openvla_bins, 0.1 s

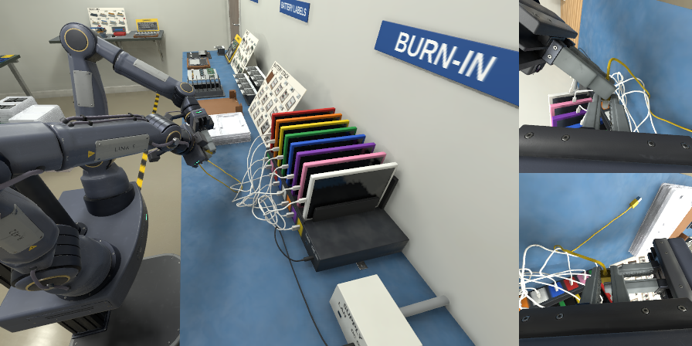R -168 -63 748, 23 12 96, -48 -85 23, 13. L -154 -76 763, 47 85 -24, -29 40 87, 11. Base. Camera 607, 1 -77 -64

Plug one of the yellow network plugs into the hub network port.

128 128 128 128 128 128 19 128 128 128 128 128 128 60 128 128 128
